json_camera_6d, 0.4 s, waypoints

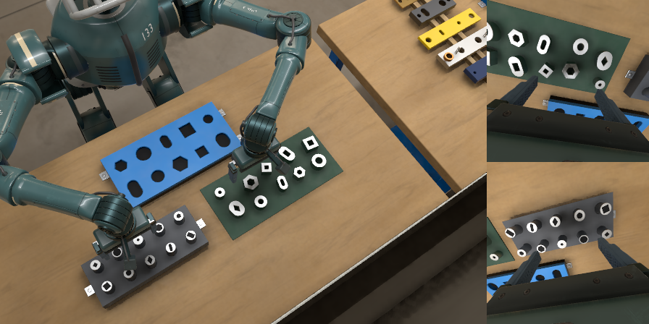R -265 185 1119, -7 41 91, -84 47 -27, 110. L 24 13 1255, -6 41 91, -84 47 -27, 110. Base. Camera 1253, 6 -41 -91
{"right": {"position": [-0.265, 0.185, 1.119], "rotation": [0.542, 0.782, -0.309, -0.838, 0.474, -0.271], "gripper": 0.110}, "left": {"position": [0.024, 0.013, 1.255], "rotation": [0.542, 0.781, -0.310, -0.838, 0.474, -0.270], "gripper": 0.110}, "base": [0.000, 0.000, 0.000]}

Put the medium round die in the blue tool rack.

{"right": {"position": [-0.265, 0.185, 1.119], "rotation": [0.542, 0.782, -0.309, -0.838, 0.474, -0.271], "gripper": 0.110}, "left": {"position": [0.031, 0.040, 1.261], "rotation": [0.542, 0.781, -0.310, -0.838, 0.474, -0.270], "gripper": 0.056}, "base": [0.000, 0.000, 0.000]}
